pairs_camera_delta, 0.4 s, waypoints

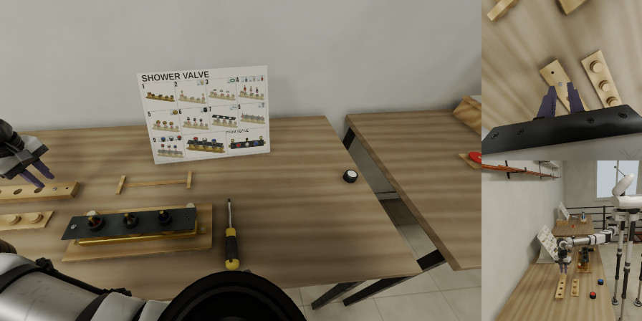R -567 55 599, 0 68 73, -23 71 -66, 22. Base. Head -6 47. Camera 556, 0 -68 -73

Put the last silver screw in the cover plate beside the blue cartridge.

position x=-11 y=+15 z=+29 rotation rx=+0.1 ry=-1.0 rz=-0.3 | base forward=+0 left=+0 turn_left=+0.0
